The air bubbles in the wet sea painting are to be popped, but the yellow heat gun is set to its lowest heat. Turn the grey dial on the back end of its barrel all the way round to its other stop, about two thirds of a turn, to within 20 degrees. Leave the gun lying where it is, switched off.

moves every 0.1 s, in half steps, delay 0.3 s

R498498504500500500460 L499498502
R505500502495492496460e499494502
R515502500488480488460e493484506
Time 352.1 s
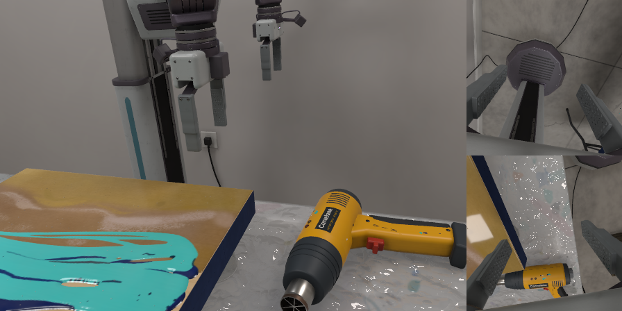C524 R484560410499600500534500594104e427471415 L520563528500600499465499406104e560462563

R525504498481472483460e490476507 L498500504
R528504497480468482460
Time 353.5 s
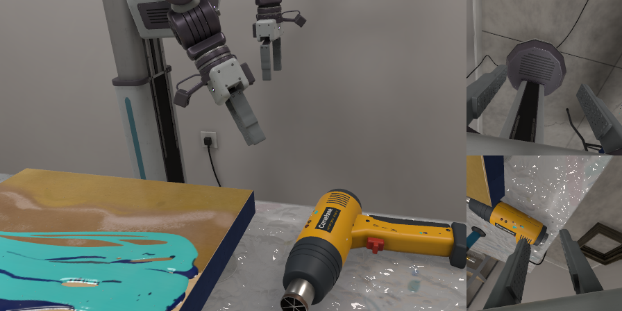C524 R508568409542585468479544587042e423483414 L520563528500600499465499406104e560462562

R573530504465476495500
R576534506463478499500
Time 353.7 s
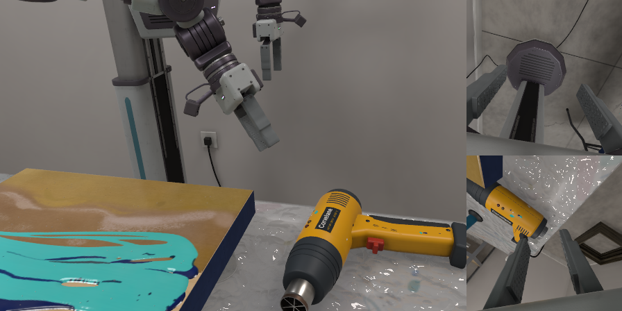C524 R512570409547581464474551582042e423486414 L521563528500600499465499406104e560462562

R578540507463484505500
R579540505464488512500
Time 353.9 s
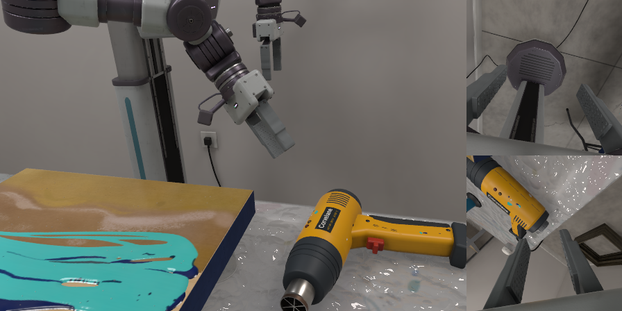C524 R521574409553574459467563571042e425504415 L520563528500600499465499406104e560462562

R575538503466492518500
R570536501468496523500
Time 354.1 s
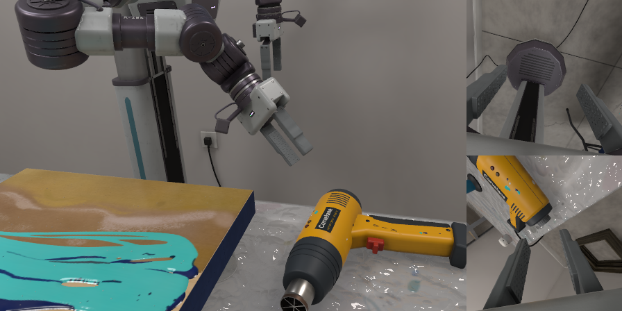C524 R528578409555569453462570560042e429518418 L520563528500600499465499406104e560462562

R560534498470502528500
R550530496473506532500
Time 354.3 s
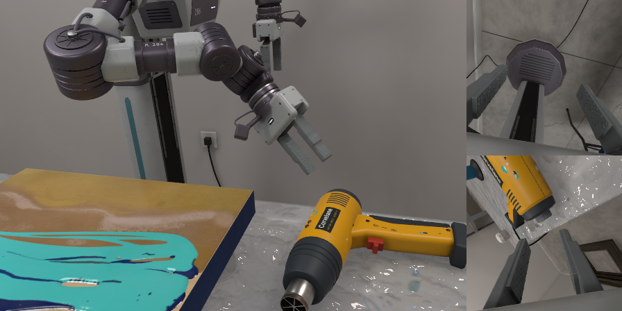C524 R534581409553567448457574552042e433525419 L520563528500600499465499406104e560462562

R539526496476510533500
R530520496478512534500
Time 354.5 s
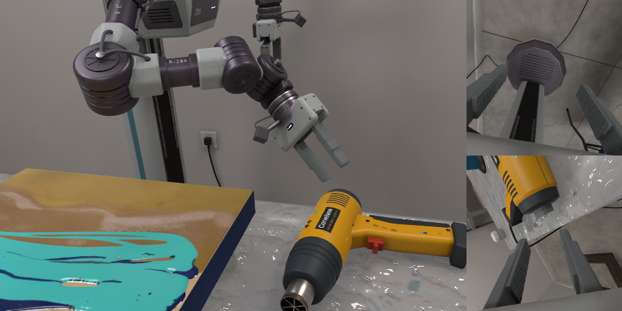C524 R542586409546566440448575542042e446537425 L521563528500600499465499406104e560462562

R522516499482512536500
R516514498484512537500
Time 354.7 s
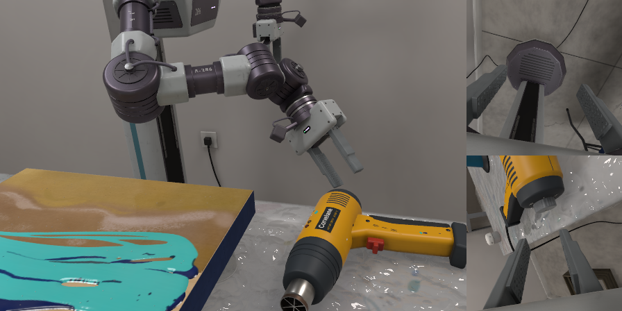C524 R546589408539565435443572539042e451539427 L521563528500600499465499406104e560462562

R510512498485512537500
R505508498485514537500
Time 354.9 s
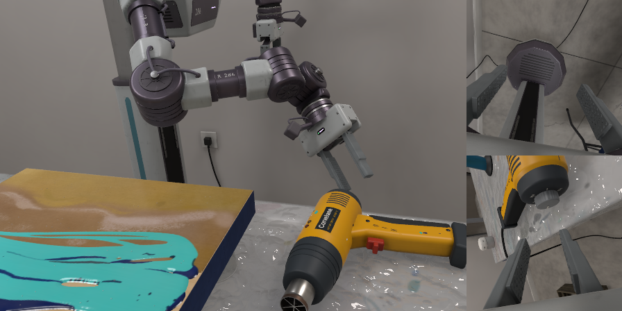C524 R549591407525564428434566536042e465545434 L521563528500600499465499406104e560462562

R503504499488512536500
R500502500488512536500
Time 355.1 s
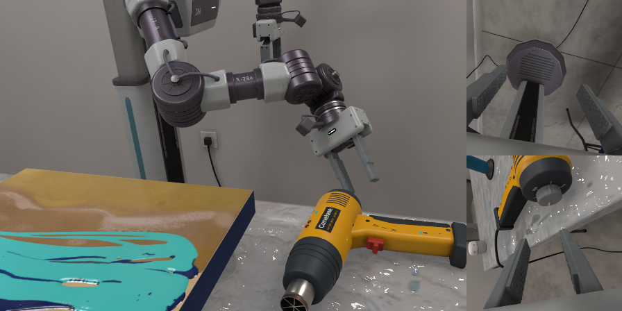C524 R550593407514563424427559536042e473547438 L521563528500600499465499406104e559462562

R496500500487512538500
R493498501489512539500
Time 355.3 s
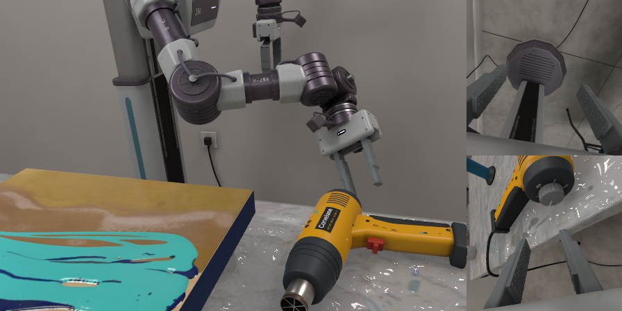C524 R551594407503561421422551537042e480548442 L521563528500600499465499406104e559462562

R491494500490512537500
R488494501492512538500
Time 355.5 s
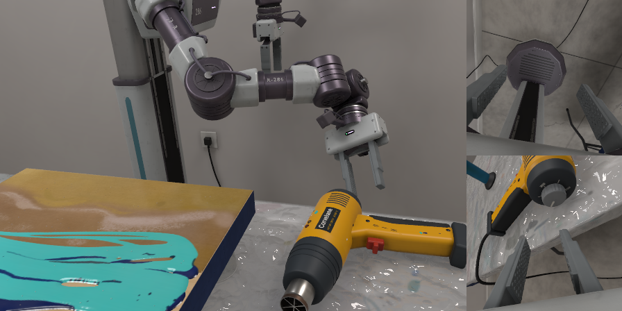C524 R550594406491557418417541538042e487547445 L521563528500600499465499406104e559462562

R487492501492510538500
R486492502494508539500
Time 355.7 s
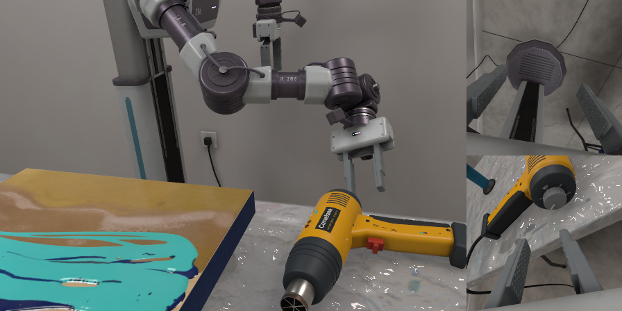C524 R550594406480553417414531540042e493545449 L521563528500600499465499406104e559462562

R484490502494508539500
R481488503493508541500
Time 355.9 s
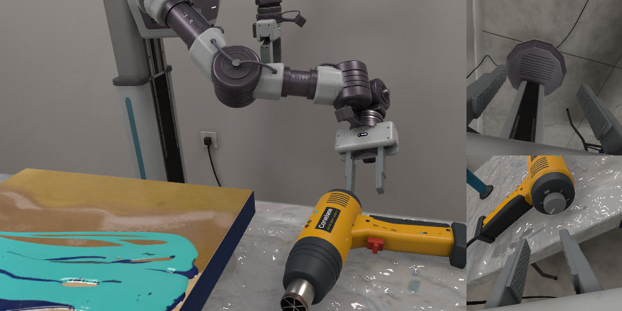C524 R548594406470547417412520543042e499543452 L521563528500600499465499406104e559462562

R479484504495508540500
R477484507495506540500
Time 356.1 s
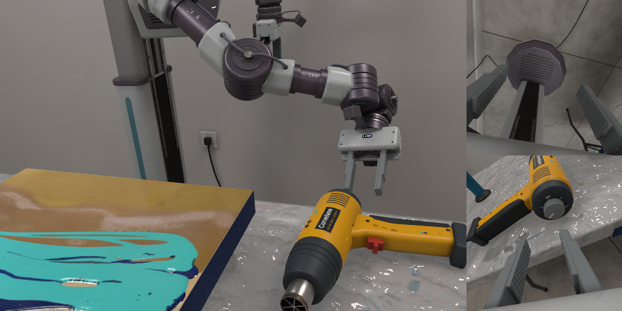C524 R547593406462541417411509545042e504540455 L521563528500600499465499406104e559462562

R478486505498506534500
R480488506497504527500
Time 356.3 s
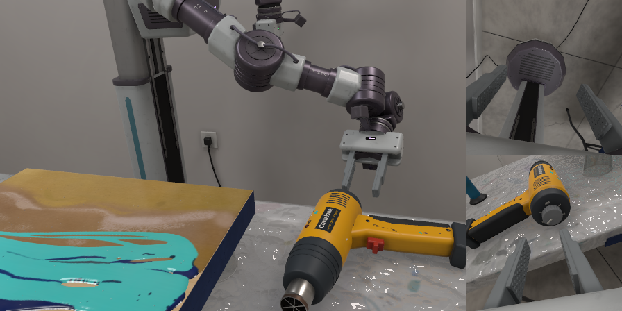C524 R545592406454533417412497547042e510537460 L521563528500600499465499406104e559462562

R487488505500502515500
R491494505499500506500
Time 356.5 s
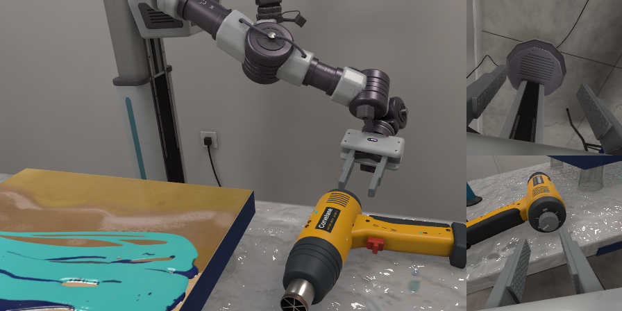C524 R544591406450527418413489549042e512536462 L521563528500600499465499406104e559462562

hold
hold
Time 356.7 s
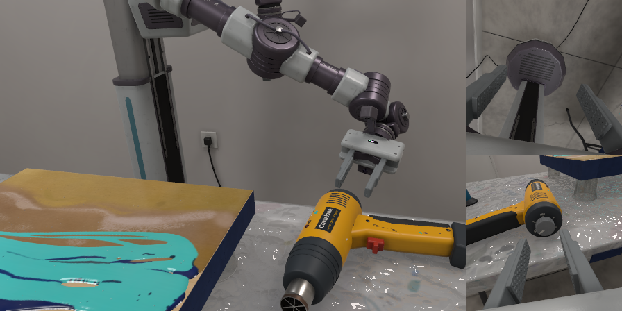C524 R542590406447522418416481550042e516534467 L521563528500600499465499406104e559462562

hold
hold
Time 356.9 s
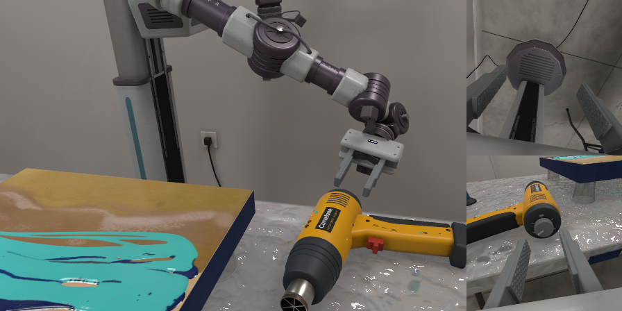C524 R542590406446522418416481550042e516534467 L521563528500600499465499406104e559462562

R493496501497498501500
R486502492489494506500
R478506481478488510500
R475504473473484512500
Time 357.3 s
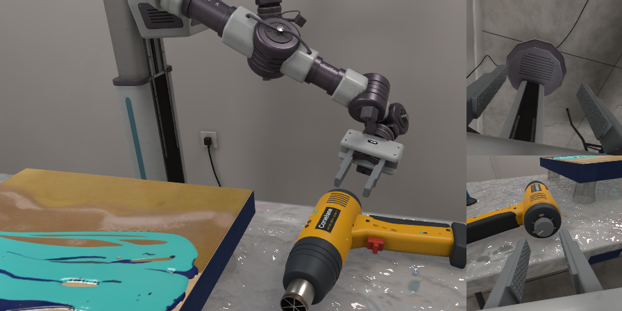C524 R542590406447522418416481550042e516535467 L521563528500600499465499406104e559462562

R473500468473484512500
R476498470481490507500
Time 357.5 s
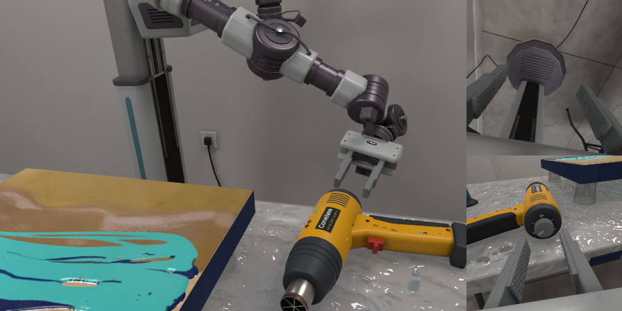C524 R541591405448516416415481549042e515537469 L521563528500600499465499406104e559462562

R481496474
R489494486
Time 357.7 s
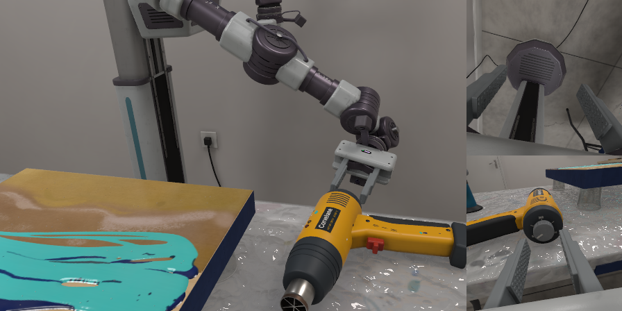C524 R539592401452506412413482546042e513540469 L521563528500600499465499406104e559462562

R493496497
R495496502
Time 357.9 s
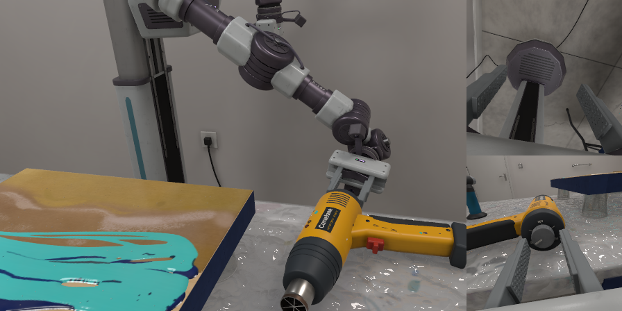C524 R537592398455500411412483545042e511541469 L520563528500600499465499406104e559462562

hold
hold
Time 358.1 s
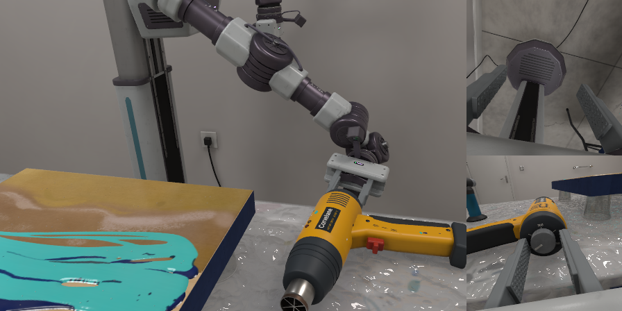C524 R536592396455500411412483544042e511541468 L521563528500600499465499406104e559462562

hold
R496492500500500500479
R496492498
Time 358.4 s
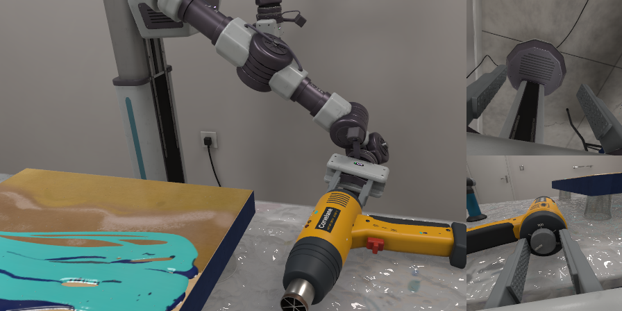C524 R536592396455500411412483544042e511541468 L521563528500600499465499406104e559462562

R496492498
R495494502496500494500
R497494503479500460500
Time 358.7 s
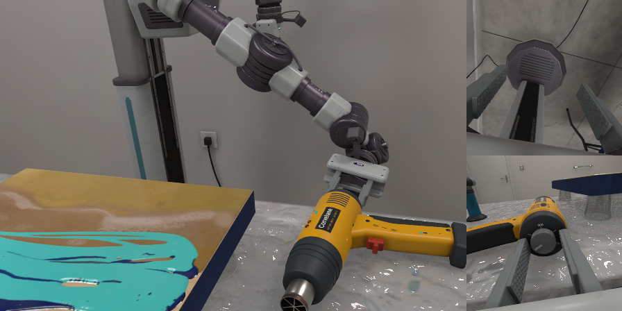C524 R536592396455500411412483544037e511541468 L521563528500600499465499406104e559462562

R497494503459500420500
R497494503447500397500
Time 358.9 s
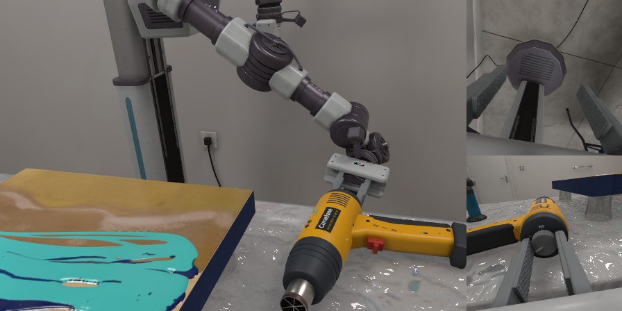C524 R536592396455500411412483544032e511541468 L520563528500600499465499406104e559462562

R497494503445498392500
R495494502445498392500
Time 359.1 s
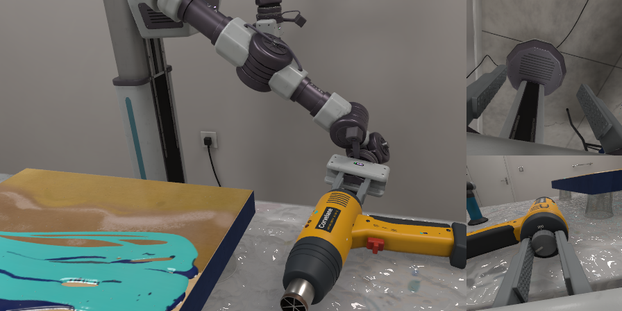C524 R536592396455500411411502545031e510542466 L521563528500600499465499406104e559462562

R495494502445500392500e486512487
R497496503444500394500
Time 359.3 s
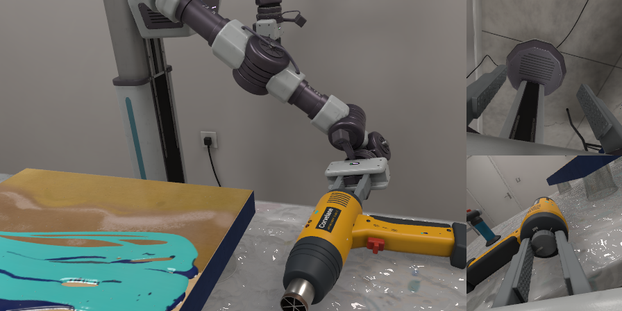C524 R536592395455499411419543541031e507543463 L521563528500600499465499406104e559462562

R497494503446500395500
R497494503445500392500
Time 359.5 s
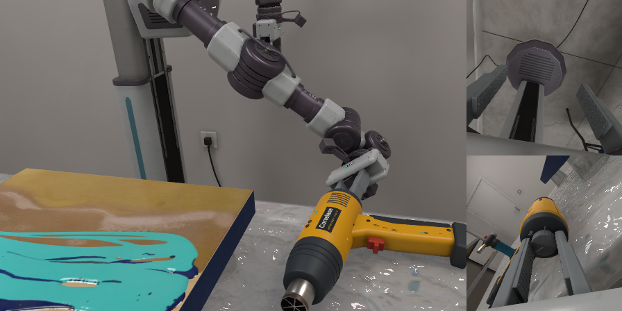C524 R537592395455500411435569533031e505544461 L521563528500600499465499406104e559462562

R497494503447500393500
R497494503444500394500
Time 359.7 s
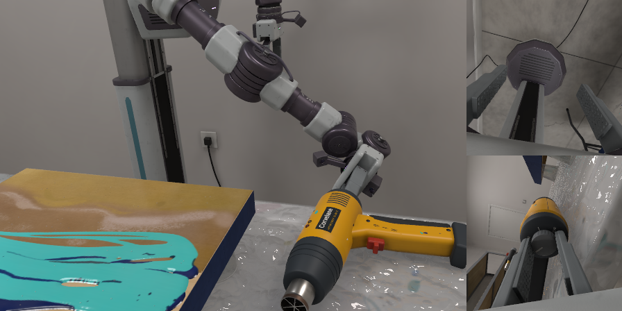C524 R537592395454499411474596513031e504545461 L521563528500600499465499406104e559462562

R496494505445500392500
R496494505444498394500
